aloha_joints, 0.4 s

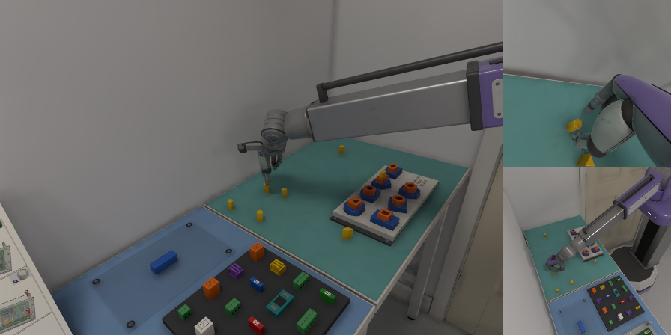R joints -13 73 259 -36 -54 68, 838 100 794, 0 0 -100, 78 -63 0, 13, tips 15 25 122, 15 70 123, 6 36 86, -9 32 78, -19 33 70. Torso joints 706. Base. Camera 280 704 1272, 63 -62 -47, -72 -69 -6
[-0.224, 1.282, 0.259, -0.620, -0.943, 1.187, 0.14, 0.015, 0.025, 0.122, 0.015, 0.070, 0.123, 0.006, 0.036, 0.086, -0.009, 0.032, 0.078, -0.019, 0.033, 0.070, 0.706, 0.000, 0.000, 0.000]

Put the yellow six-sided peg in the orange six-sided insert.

[-0.219, 1.261, 0.265, -0.628, -0.923, 1.197, 0.09, 0.015, 0.029, 0.122, 0.015, 0.068, 0.123, 0.006, 0.036, 0.086, -0.009, 0.032, 0.078, -0.018, 0.033, 0.071, 0.706, 0.000, 0.000, 0.000]
